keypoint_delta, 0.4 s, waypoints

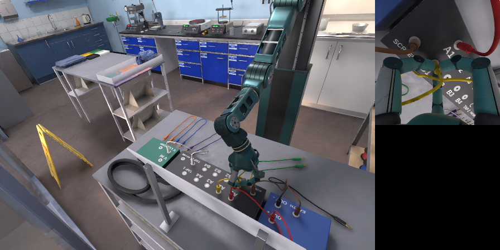R 112 612 419, -16 97 -20, -97 -11 24, 12, tips 0 -14 136, 12 7 136, -13 8 137. Base. Camera 1503, -7 60 79, 99 12 0

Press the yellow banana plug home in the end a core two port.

R500501500512501498490498504t500494500i505503500m495503499
